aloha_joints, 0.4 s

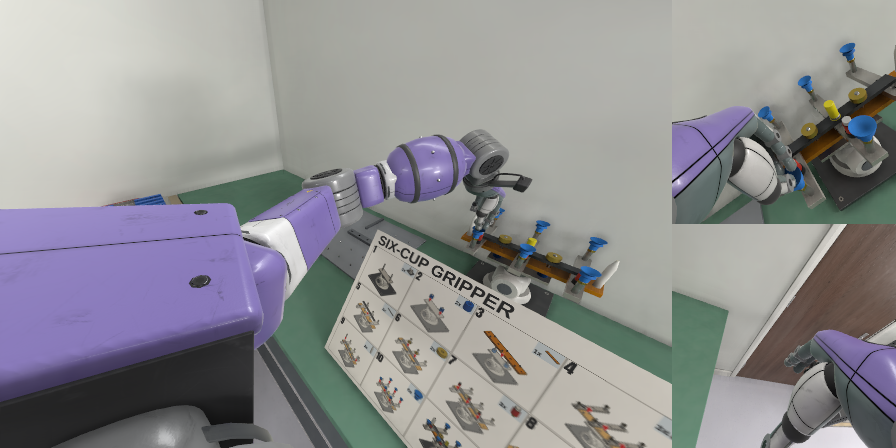R joints 45 110 21 99 103 -91 23, 379 -439 475, 0 0 -100, 98 -18 0, 96, tips 15 -12 123, 21 106 124, 4 106 125, -13 107 122. L joints 105 49 -65 72 57 -71 33, 672 345 219, 3 0 -100, -98 -20 -3, 3, tips 15 -40 123, 24 -57 125, 6 -59 125, -10 -40 66. Torso joints 432. Base. Head 63 32. Camera 125 79 517, 39 76 -52, 89 -45 0
[1.834, 0.851, -1.131, 1.259, 1.002, -1.232, 0.573, 0.03, 0.015, -0.040, 0.123, 0.024, -0.057, 0.125, 0.006, -0.059, 0.125, -0.010, -0.040, 0.066, 0.793, 1.916, 0.362, 1.723, 1.801, -1.597, 0.404, 1.00, 0.015, -0.012, 0.123, 0.021, 0.106, 0.124, 0.004, 0.106, 0.125, -0.013, 0.107, 0.122, 0.432, 0.000, 0.000, 0.000, 1.101, 0.550]

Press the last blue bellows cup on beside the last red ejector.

[1.873, 0.871, -1.112, 1.314, 1.013, -1.312, 0.584, 0.69, 0.015, -0.007, 0.124, 0.024, -0.088, 0.124, 0.006, -0.086, 0.125, -0.010, -0.040, 0.067, 0.794, 1.917, 0.362, 1.722, 1.801, -1.597, 0.403, 1.00, 0.015, -0.012, 0.123, 0.021, 0.106, 0.124, 0.004, 0.106, 0.125, -0.013, 0.107, 0.122, 0.432, 0.000, 0.000, 0.000, 1.099, 0.550]
